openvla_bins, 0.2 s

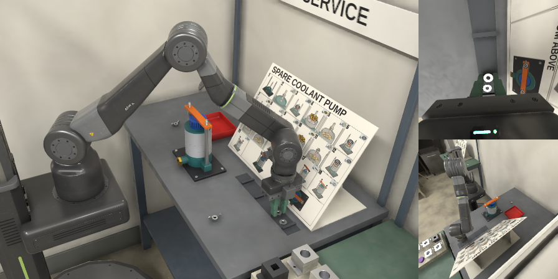R 204 208 1231, 0 83 55, 89 -25 38, 21. Base. Camera 873, 0 -83 -55

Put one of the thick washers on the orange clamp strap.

128 123 125 128 128 128 1 128 128 128
